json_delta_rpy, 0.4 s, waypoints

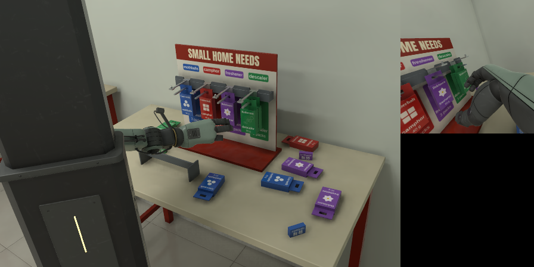R 288 -420 913, 68 -57 -46, -49 -82 29, 69, tips 19 12 149, 31 100 150, 8 100 150, -13 49 79. Base. Camera -857 -204 1522, 87 -12 -47, -18 -98 -9

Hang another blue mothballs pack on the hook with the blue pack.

{"arm": {"position": {"x": -23.1, "y": 8.2, "z": -11.7}, "rotation": {"roll": 2.5, "pitch": 24.9, "yaw": 13.0}, "thumb": {"thumb_x": 0.2, "thumb_y": 0.3, "thumb_z": 0.0}, "index": {"index_x": -0.1, "index_y": -0.6, "index_z": 0.0}, "middle": {"middle_x": -0.1, "middle_y": -0.6, "middle_z": 0.1}, "ring": {"ring_x": 0.0, "ring_y": 0.0, "ring_z": -0.7}}}
